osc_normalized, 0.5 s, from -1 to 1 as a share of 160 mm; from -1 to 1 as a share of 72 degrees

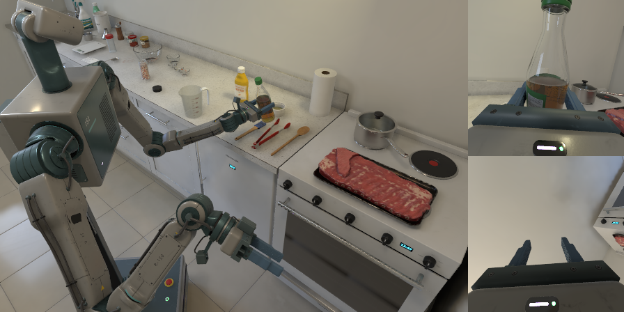R 625 -479 1237, 82 -44 -36, 18 80 -57, 62. L 731 425 1108, 87 46 20, 46 -89 0, 65. Camera 529 -861 1854, 2 77 -64, 100 -5 -3

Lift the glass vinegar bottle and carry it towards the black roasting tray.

[0.236, 0.168, 0.001, 0.263, 0.008, -0.094, -0.13, 0.309, -0.668, -0.009, 0.043, -0.030, -0.243, 0.00]
